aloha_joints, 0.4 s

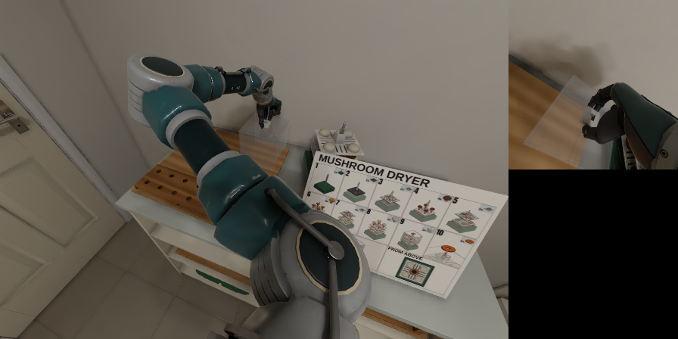R joints 106 24 101 85 -94 -38 -19, 303 -737 190, 0 0 -100, -5 -100 0, 34, tips 15 22 125, 24 71 126, 6 71 126, -10 40 66, -21 39 59. Torso joints 740. Base. Head -68 45. Camera 84 -82 613, 26 -65 -71, -93 -37 0
[1.845, 0.420, 1.764, 1.476, -1.649, -0.668, -0.338, 0.35, 0.015, 0.022, 0.125, 0.024, 0.071, 0.126, 0.006, 0.071, 0.126, -0.010, 0.040, 0.066, -0.021, 0.039, 0.059, 0.740, 0.000, 0.000, 0.000, -1.186, 0.785]

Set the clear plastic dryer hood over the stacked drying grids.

[1.845, 0.419, 1.762, 1.475, -1.652, -0.672, -0.335, 0.15, 0.017, 0.045, 0.118, 0.022, 0.058, 0.122, 0.005, 0.059, 0.121, -0.010, 0.040, 0.063, -0.021, 0.039, 0.057, 0.740, 0.000, 0.000, 0.000, -1.186, 0.785]
